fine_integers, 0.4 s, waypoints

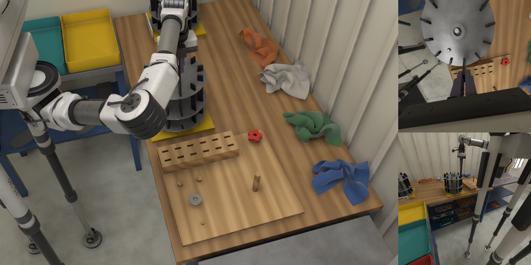R 613 174 1127, 0 1 -100, 97 22 0, 5. Base. Camera 615 -806 1987, 4 64 -77, 100 -7 0
61267,17424,112651,-19560,-24536,-72,547,0,0,0

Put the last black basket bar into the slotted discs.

61261,17351,108447,-19559,-24525,-78,46,1,-1,0
